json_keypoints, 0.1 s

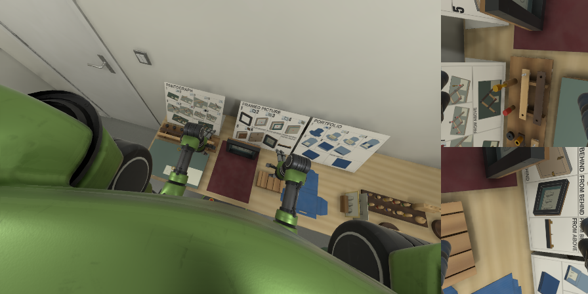R 421 -191 197, 55 14 -83, 83 0 55, 126, tips 0 -75 146, 12 74 147, -12 73 147. L 424 204 198, 54 -15 -83, -84 2 -55, 126, tips 0 75 146, 12 -74 147, -12 -74 147. Base. Camera 87 19 1017, 37 13 -92, 32 -95 0
{"right": {"points": [355.2, -207.0, 295.6, 360.0, -190.5, 156.1, 481.8, -190.6, 236.9], "thumb": [0.0, -75.3, 145.7], "index": [11.5, 73.9, 146.7], "middle": [-11.5, 73.4, 146.9]}, "left": {"points": [359.2, 221.7, 297.4, 362.8, 205.3, 157.9, 485.1, 203.0, 237.9], "thumb": [0.0, 75.0, 145.6], "index": [11.5, -73.6, 146.7], "middle": [-11.5, -74.0, 146.6]}, "base": [0.0, 0.0, 0.000]}

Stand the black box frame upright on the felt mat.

{"done": true}
